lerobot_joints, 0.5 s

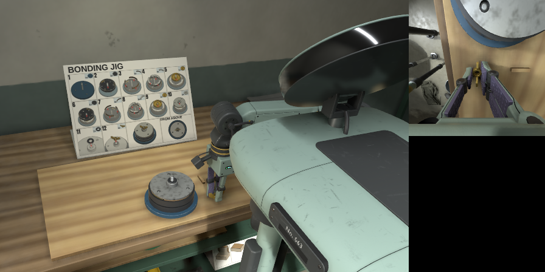R joints 69 110 -59 145 -54 90 -11, 454 55 33, 0 0 -100, 100 5 0, 16. Torso joints 522. Base. Camera -271 462 726, 77 -37 -52, -39 -92 8
{"j1.pos": 68.5, "j2.pos": 110.0, "j3.pos": -59.3, "j4.pos": 145.1, "j5.pos": -53.8, "j6.pos": 89.6, "j7.pos": -10.9, "grip.pos": 14, "t1.pos": 521.6, "forward.pos": 0.0, "left.pos": 0.0, "turn_left.pos": 0.0}

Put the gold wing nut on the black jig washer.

{"j1.pos": 65.7, "j2.pos": 108.4, "j3.pos": -54.5, "j4.pos": 141.7, "j5.pos": -50.9, "j6.pos": 95.2, "j7.pos": -21.8, "grip.pos": 7, "t1.pos": 521.7, "forward.pos": -0.1, "left.pos": 0.1, "turn_left.pos": 0.0}
